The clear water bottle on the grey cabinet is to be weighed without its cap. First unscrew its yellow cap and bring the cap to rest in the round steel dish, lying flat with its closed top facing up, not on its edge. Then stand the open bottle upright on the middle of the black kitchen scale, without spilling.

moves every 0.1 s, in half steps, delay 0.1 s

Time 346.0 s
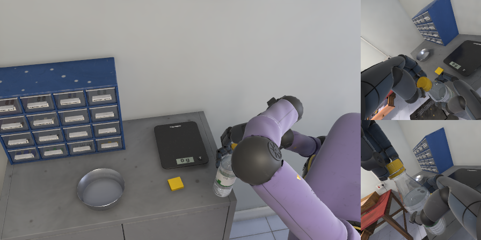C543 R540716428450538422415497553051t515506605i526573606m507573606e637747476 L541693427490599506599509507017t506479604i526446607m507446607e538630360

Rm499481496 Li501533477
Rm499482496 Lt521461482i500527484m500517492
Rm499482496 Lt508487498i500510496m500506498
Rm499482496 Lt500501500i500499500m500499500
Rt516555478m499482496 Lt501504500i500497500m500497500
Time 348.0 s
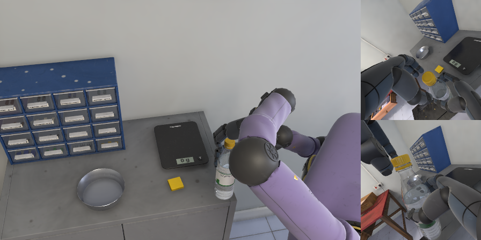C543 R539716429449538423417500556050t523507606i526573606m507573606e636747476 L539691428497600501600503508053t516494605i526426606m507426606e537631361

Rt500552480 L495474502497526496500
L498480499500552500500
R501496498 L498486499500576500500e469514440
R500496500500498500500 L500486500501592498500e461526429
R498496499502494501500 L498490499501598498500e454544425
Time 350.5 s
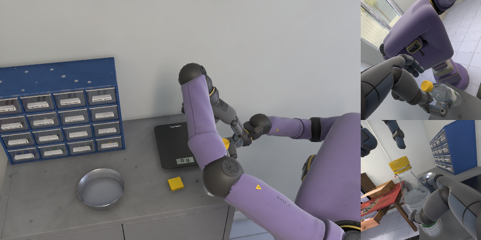C543 R532717431474541413404492525050t517507606i526573606m507573606e630735489 L532686431501600499405501532052t517494605i526426606m507426606e527659373

R500496500502498501500 L503500499502534501500e548440533
L501500498502532501500e555446534
R503496499500498500500 L499500497501528503500e551460532
L502498496501516503500
hold
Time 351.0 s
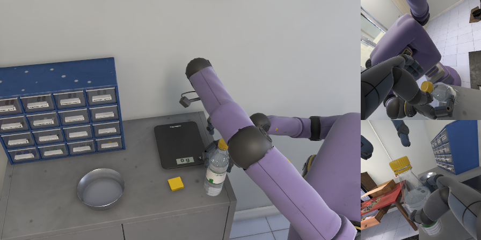C543 R532717431475542413403492524050t517507606i526573606m507573606e629734490 L532686431500600500418500558052t517494605i526426606m507426606e540642379

hold
R501496498
L502498496
R501496498
hold
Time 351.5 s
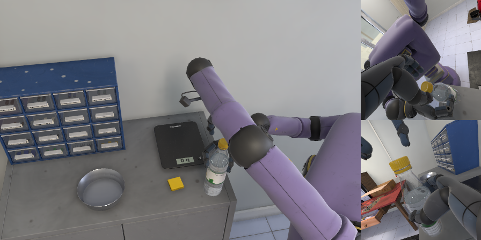C543 R532717431475542413403492524050t517507606i526573606m507573606e629734490 L532686431500600500419500558052t517494605i526426606m507426606e540642380

R502496496
hold
hold
Lt500498500i500501500m500501500
Lt500494500i500503500m500502500
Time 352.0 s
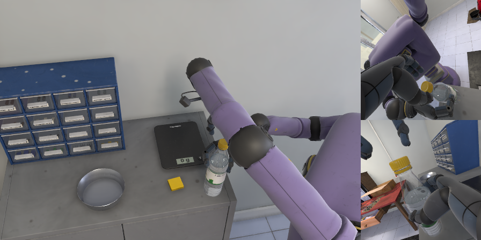C543 R532717431475542413403492524050t517507606i526573606m507573606e629734490 L532686431500600500419500558052t517494605i526426606m507426606e540642380

R501496498503500499500 L502500496t501481499i500512499m500507500
R501496498505500496500 L504504497t500492500i500505500m500503500
R501496498506500494500 L503508499t500504500i500499500
R503498499506500494500 L502514496i500497500m500497500
R503500499506500494500 L502518496
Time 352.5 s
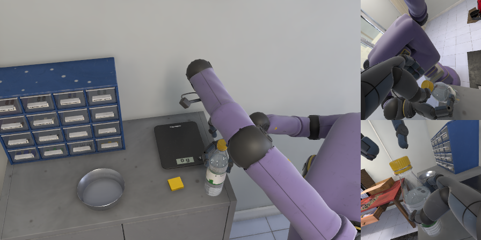C543 R532717431477545414403494523050t517507606i526573606m507573606e628733490 L532688431499600500419500558040t517486605i526430606m507430606e540642380

R501502498506500494500 L502522496e486520501
R501502498505500496500 L504524497e483524502
R501504498 L502522496e485522503
R503504499 L502516496500500500500e488520501
R503504499 L505510496e490516502
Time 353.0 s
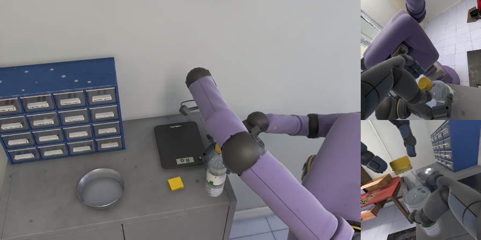C543 R532719431478549416403497523050t517507606i526573606m507574606e627731491 L532694431500600500419500558046t517490605i526429606m507429606e537646379

R503506499 L504508497e492516502
L501504498
hold
hold
L504496497
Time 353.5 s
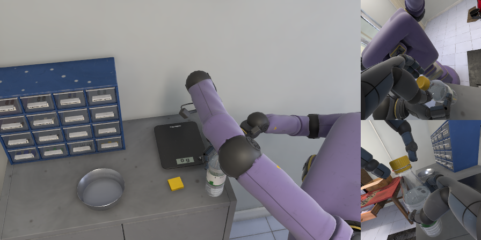C543 R532719431478549416403497523050t518507606i526573606m507574606e627732491 L532696431500600499419500558046t517490605i526429606m507429606e535648378

Lt500494500i500505500m500505500
L503496499
L503494499i500505500m500505500
Lt500496500i500504500m500504500
Lt500497500i500504500m500504500
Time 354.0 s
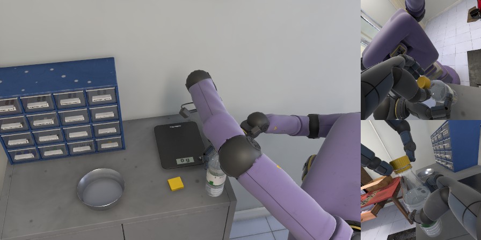C543 R532719431478549416403497523050t518507606i526573606m507574606e627732491 L532696431500600499419500558035t517485605i526434606m507434606e535648378

Rt501551480i500465487 Lt500497500i500504500m500504500
Lt500497500i500504500m500504500
Lt500501500i500504500m500504500
Li500504500m500504500
Li500504500m500499500
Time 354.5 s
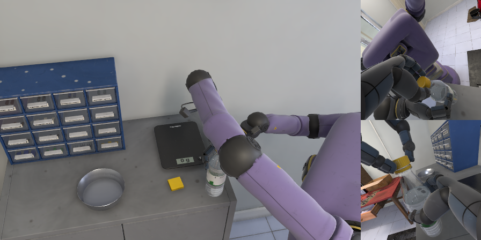C543 R532719431478549416403497523050t518507606i526573606m507574606e627732491 L532696431500600499419500558028t517484605i526440606m507440606e535648378

Li500505500
hold
hold
hold
Lt500492499i500505498m500503499
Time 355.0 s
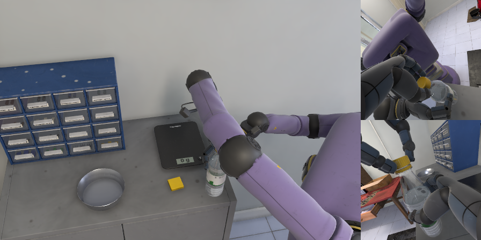C543 R532719431478549416403497523050t518507606i526573606m507574606e627731491 L532696431500600499419500558028t517484605i526441606m507441606e535648378

Lt501479495i500513495m500507498
Lt502475493i500516493m500509497
Lt503472491i500519492m500510497
Lt503469489i500522490m500512496e495512504
Lt504464485i500525487m500514494
R505506498 L499498497t505460481i500527485m500515494
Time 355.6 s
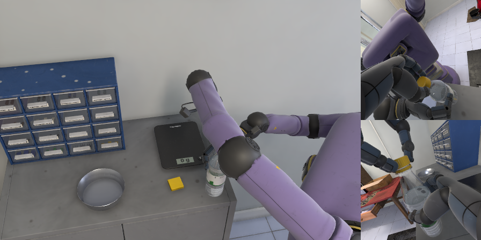C543 R532719431478549415403497523050t518507606i526573606m507574606e627732491 L532696431500600499419500559022t517481605i526443606m507443606e534649378

L498498499t506457477i500529483m500517493e495514504
R508506498 Lt506455475i500531481m500518492e492520502
R508506498 L498496499
R508506498 L496496498t506456476
R509506496t500550480m501479495
